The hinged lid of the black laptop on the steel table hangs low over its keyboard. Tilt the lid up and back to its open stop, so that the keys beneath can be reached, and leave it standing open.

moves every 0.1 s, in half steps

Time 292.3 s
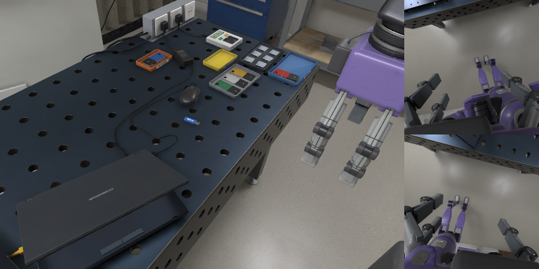C545 R559580329500600500559500581128e623558368 L532565252500600500559500581128e512544181

R500500500500500500460
R496500500499504503460
R491502500498510505460e508492498
R484502500496518509500e512490498
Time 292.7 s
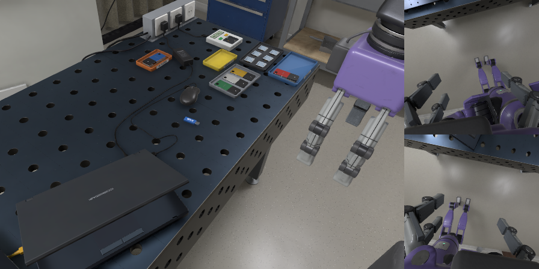C545 R558580329497600499563502578119e623557368 L532565252500600500559500581128e512544181

R475502500494526514460
R469504501496530518460
R469506501496532518460
R467504502495532521460e519498501
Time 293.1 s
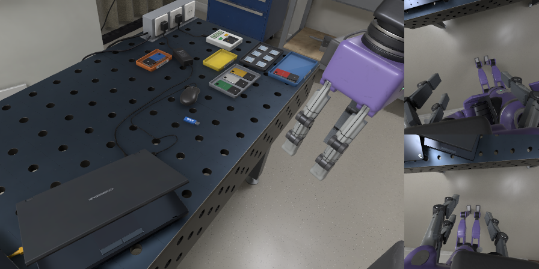C545 R551581329484599498578514561061e626557369 L532565252500600500559500581128e512544181

R468504503495532521460e523494501
R470504503497532520460
R468504503498532522468
R468506503498530522500
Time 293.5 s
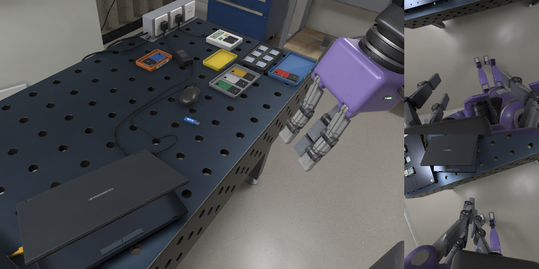C545 R545582330471596501587526542000e629557369 L532565252500600500559500581128e512544181

R468506503498530522500
R469506505498530522500
R467506506501530522500
R467506506501530524500
